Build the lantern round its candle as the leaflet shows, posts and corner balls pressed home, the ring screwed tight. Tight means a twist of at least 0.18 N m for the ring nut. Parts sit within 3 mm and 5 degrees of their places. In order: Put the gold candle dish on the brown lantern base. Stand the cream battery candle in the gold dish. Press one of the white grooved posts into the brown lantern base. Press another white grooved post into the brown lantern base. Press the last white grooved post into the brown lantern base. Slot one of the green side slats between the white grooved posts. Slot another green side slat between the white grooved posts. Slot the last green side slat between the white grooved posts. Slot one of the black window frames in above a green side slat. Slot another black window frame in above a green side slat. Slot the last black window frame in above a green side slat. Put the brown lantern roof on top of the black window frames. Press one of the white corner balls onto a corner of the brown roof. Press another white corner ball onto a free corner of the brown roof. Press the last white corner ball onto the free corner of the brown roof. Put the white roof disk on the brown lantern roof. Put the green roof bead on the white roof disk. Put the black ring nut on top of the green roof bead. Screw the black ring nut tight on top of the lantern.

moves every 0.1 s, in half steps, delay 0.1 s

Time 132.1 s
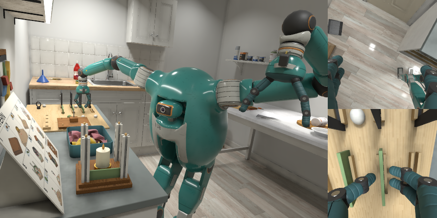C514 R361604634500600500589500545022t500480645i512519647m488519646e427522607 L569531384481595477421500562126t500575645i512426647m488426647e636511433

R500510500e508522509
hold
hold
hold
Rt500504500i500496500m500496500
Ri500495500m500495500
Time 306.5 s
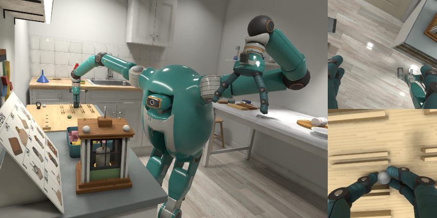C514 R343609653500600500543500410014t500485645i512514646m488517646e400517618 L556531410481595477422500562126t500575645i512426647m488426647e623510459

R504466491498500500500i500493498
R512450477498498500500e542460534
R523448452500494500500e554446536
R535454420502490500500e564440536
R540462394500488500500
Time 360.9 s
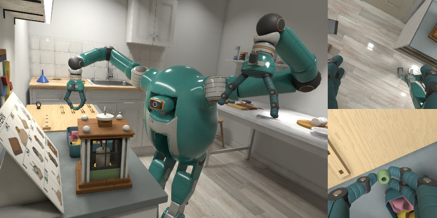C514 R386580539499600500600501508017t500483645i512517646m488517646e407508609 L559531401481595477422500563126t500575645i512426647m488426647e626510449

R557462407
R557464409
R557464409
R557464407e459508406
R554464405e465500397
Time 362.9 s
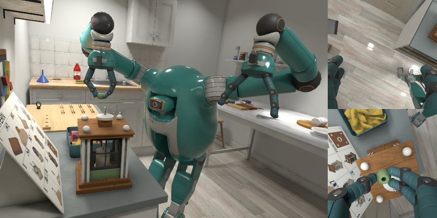C514 R447539438500600501600500508017t500483645i512517646m488517646e420501504 L559531401481595477422500563126t500575645i512426647m488426647e626510449

R529502451
R516514470
R505518487
R502514498
R500508500
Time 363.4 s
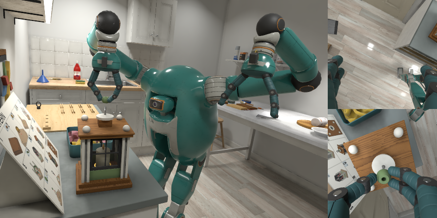C514 R452542431500600500600500508017t500483645i512517646m488517646e427502499 L559531401481595477422500563126t500575645i512426647m488426647e626510449

hold
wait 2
R500502500
R500504498498500498500
R499506496497500496500
R500508498500500498500
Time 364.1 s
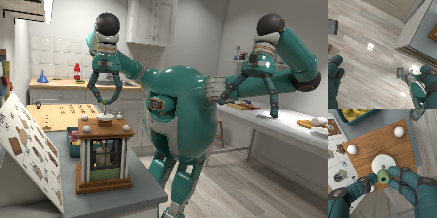C514 R451542431501600499600499508017t500483645i512517646m488517646e426503499 L559531401481595477422500563126t500575645i512426647m488426647e626510449

R500510500
R502512500
R500510500
R500510500
R500510500
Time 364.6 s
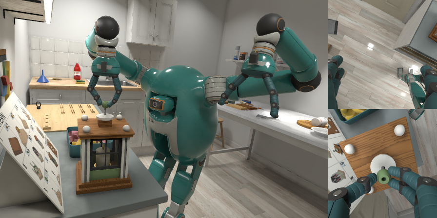C514 R452545430501600499600499508017t500483645i512517646m488517646e426505499 L559531401481595477422500563126t500575645i512426647m488426647e626510449

R500512500
R500510500
R500510498
R498510498
R500512500
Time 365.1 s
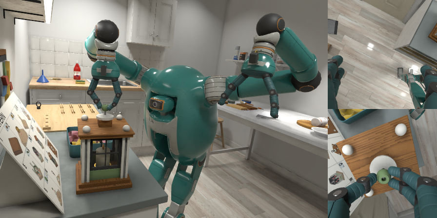C514 R451548430501600499600499508017t500483645i512517646m488517646e425506499 L559531401481595477422500563126t500575645i512426647m488426647e626510449

R500510500
R500510500
R500510500
R500512500
R500510498
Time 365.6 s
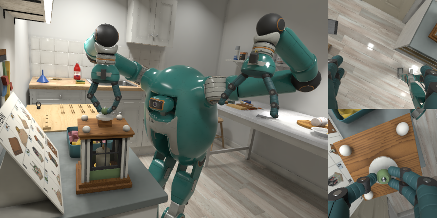C514 R452551430501600499600499508017t500483645i512517646m488517646e424508499 L559531401481595477422500563126t500575645i512426647m488426647e626510449

R500510498
R500500500
hold
hold
hold
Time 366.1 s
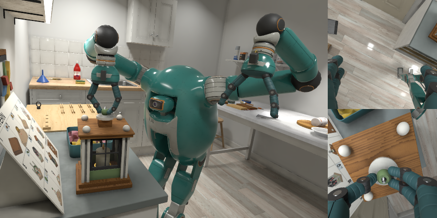C514 R452551430501600499600499508017t500483645i512517646m488517646e424508499 L559531401481595477422500563126t500575645i512426647m488426647e626510449

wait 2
Rt500504499i500497499m500496499
R500498500t500501500i500499500m500499500
Rt500499500i500501500m500501500
R500496500t500497500i500503500m500503500
R500488500t500496500i500504500m500504500
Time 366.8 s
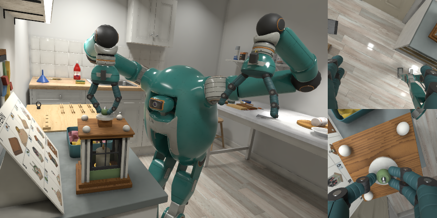C514 R451551430501600499600499508020t500481645i512519646m488518647e424507499 L559531401481595477422500563126t500575645i512426647m488426647e626510449

R498476500t500493500i500507500m500507500
R495462505500498500500t500493500i500505500
R488452513500496500500i500504500m500505500
R468462535500490500500
R444484558500484500500e440486555
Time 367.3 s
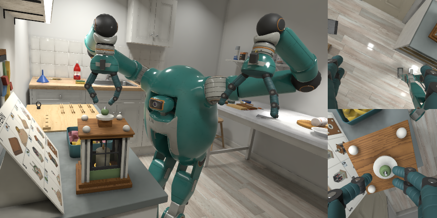C514 R448541434501600499599499512035t500473645i512525646m488526647e422503502 L559531401481595477422500563126t500575645i512426647m488426647e626510449

R427508574500480500500e423490575
R422524581500478500500
R425532583502476500500
R426532580502476500500
R426532580500478500500
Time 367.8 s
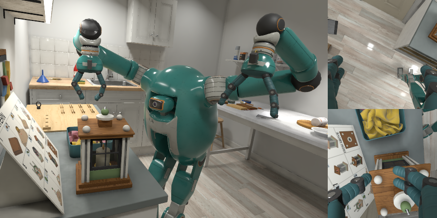C514 R428547455501600499595499533035t500473645i512526646m488526647e402505524 L559531401481595477422500563126t500575645i512426647m488426647e626510449

R426532580500478500500
R424534579502476500500
R424534579502476500500
R426532578500478500500
R426532578500478502500
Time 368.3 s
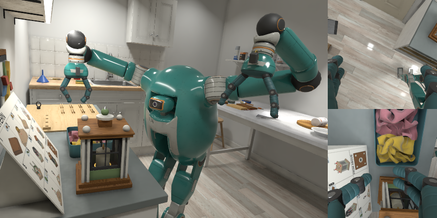C514 R408556477501600499585499552035t500473645i512526646m488526647e391511550 L559531401481595477422500563126t500575645i512426647m488426647e626510449

R424534581502476502500e489510588
R424534581502476500500e496506591
R425534583500478500500
R424534581500478500500
R424534581500476502500
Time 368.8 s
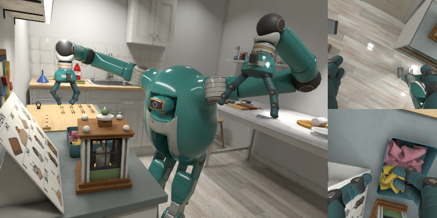C514 R387565500501600499572500570035t500473645i512526646m488526647e390514574 L559531401481595477422500563126t500575645i512426647m488426647e626510449

R424536581500476502500
R427536582500476500500
R427534582500476500500
R424534581500476502500
R424534579500478502500
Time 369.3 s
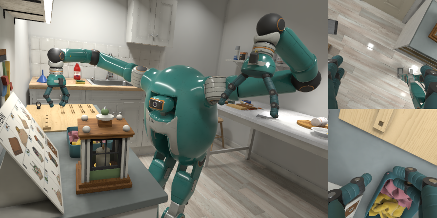C514 R367575522501600499554500584036t500473645i512526646m488526647e395515591 L559531401481595477422500563126t500575645i512426647m488426647e626510449

R424536581500478500500
R426534578500476500500
R426534578500476502500
R424534577500476502500
R426534576500478502500
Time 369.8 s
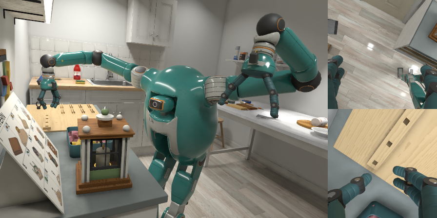C514 R346585544501600500535500594036t500473645i512526646m488526647e397516597 L559531401481595477422500563126t500575645i512426647m488426647e626510449

R431530573500478502500
R443524562500482502500
R457520550500486502500
R470514535500490502500
R483508518500494502500
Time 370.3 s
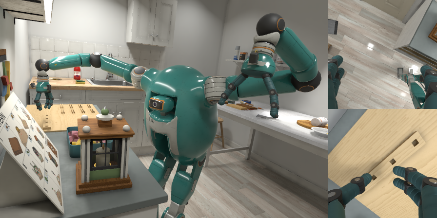C514 R331591559500600499520500598036t500473645i512526646m488526647e396519596 L559531401481595477422500563126t500575645i512426647m488426647e626510449

R493504507
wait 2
R500500500
hold
B499498500
B497493500
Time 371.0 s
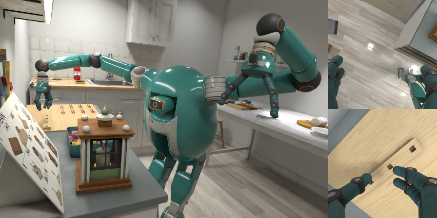C514 R331591560500600500520500598036t500473645i512526646m488526647e395519596 L559531401481595477422500563126t500575645i512426647m488426647e626510449

B495488500
B492484500
B490480500
B489476500
B487473500
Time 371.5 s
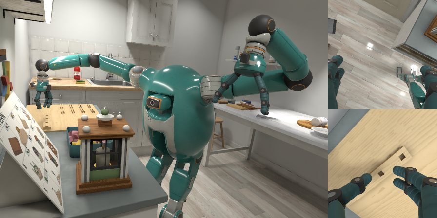C514 R326591569499600500520500598036t500473645i512526646m488526647e391519606 L554531410481595477422500563126t500575645i512426647m488426647e622510458

B485470500
B484467500
B484465501
B483464501
B483463500
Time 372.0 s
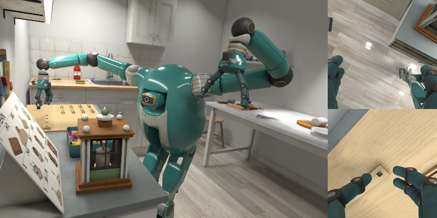C514 R317591587500600500519500598036t500473645i512526646m488526647e382519624 L546531429481595477422500563126t500575645i512426647m488426647e613510477

B482463500
B482463500
B483464500
B484466500
B485468500
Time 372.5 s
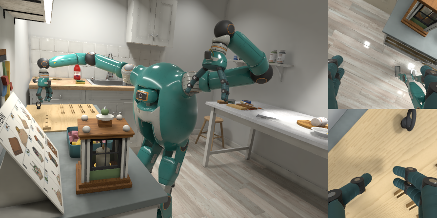C514 R308592608500600500519500598036t500473645i512526646m488526647e372519644 L536531449481595477422500563126t500575645i512426647m488426647e604510497

B486471500
B488474500
B489477500
B491481500
B493486500
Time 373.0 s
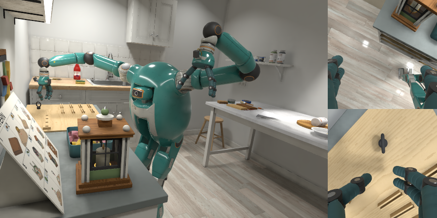C514 R301592621500600500519500598036t500473645i512526646m488526647e366520657 L529531463481595477422500563126t500575645i512426647m488426647e597510510

B496491500
B498495500
hold
hold
hold
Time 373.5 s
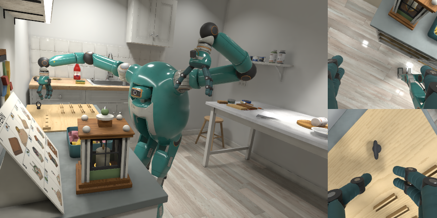C514 R300591624500600500519500598036t500473645i512526646m488526647e364520660 L528531465481595477422500563126t500575645i512426647m488426647e596510513

hold
hold
R492500502
R484498501
R470498502
R460500502
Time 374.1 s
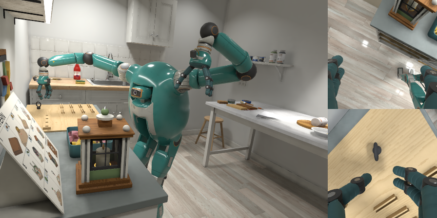C514 R298591624500600500519500598036t500473645i512526646m488526647e363521657 L528531465481595477422500563126t500575645i512426647m488426647e596510513

R462508504
R470516502
R484518501502500500500
R494514501
hold
